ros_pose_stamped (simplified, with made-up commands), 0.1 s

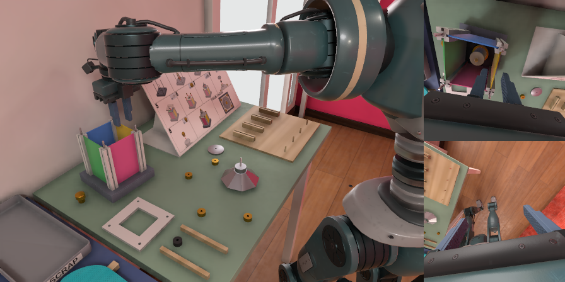R 357 -215 383, 0 0 -100, 0 -100 0, 110. L 343 620 172, 0 0 -100, 68 -74 0, 28. Base. Camera -458 493 614, 82 -12 -55, -15 -99 0
right_pose: {position: {x: 0.3571, y: -0.2146, z: 0.3831}, orientation: {x: -1.000, y: 0.000, z: 0.000, w: 0.000}}
right_gripper: {position: 0.1100}
left_pose: {position: {x: 0.3426, y: 0.6203, z: 0.1722}, orientation: {x: 0.932, y: 0.363, z: 0.002, w: 0.000}}
left_gripper: {position: 0.0284}
base: {forward: 0.0000, left: 0.0000, turn_left: 0.000}

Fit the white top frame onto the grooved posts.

left_pose: {position: {x: 0.3426, y: 0.6202, z: 0.1890}, orientation: {x: 0.932, y: 0.363, z: 0.001, w: 0.001}}
base: {forward: 0.0000, left: 0.0001, turn_left: 0.000}
